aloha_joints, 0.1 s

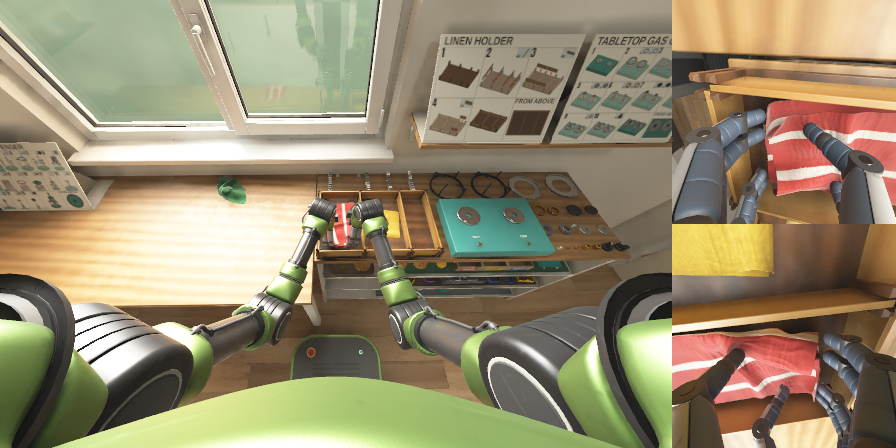R joints -14 11 88 1 -63 -163, 569 -65 826, -10 19 -98, -100 -3 9, 87, tips 0 -53 146, 12 51 147, -12 51 147. L joints -22 14 85 -7 -70 -157, 545 24 824, -19 -7 -98, 98 -4 -19, 41, tips 0 30 145, 12 -28 147, -12 -28 147. Torso joints 655. Base. Head 0 58. Camera 104 0 1646, 53 0 -85, 0 -100 0
[-0.391, 0.241, 1.486, -0.126, -1.223, -2.745, 0.32, 0.000, 0.030, 0.145, 0.012, -0.028, 0.147, -0.012, -0.028, 0.147, -0.251, 0.189, 1.538, 0.019, -1.096, -2.842, 0.69, 0.000, -0.053, 0.146, 0.012, 0.051, 0.147, -0.012, 0.051, 0.147, 0.655, 0.000, 0.000, 0.000, -0.001, 1.013]

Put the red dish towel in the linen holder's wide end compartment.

[-0.385, 0.261, 1.465, -0.106, -1.256, -2.758, 0.32, 0.000, 0.029, 0.145, 0.012, -0.028, 0.146, -0.012, -0.028, 0.147, -0.247, 0.200, 1.531, 0.033, -1.127, -2.854, 0.73, 0.000, -0.055, 0.145, 0.012, 0.054, 0.146, -0.012, 0.054, 0.146, 0.655, 0.000, 0.000, 0.000, -0.001, 1.013]
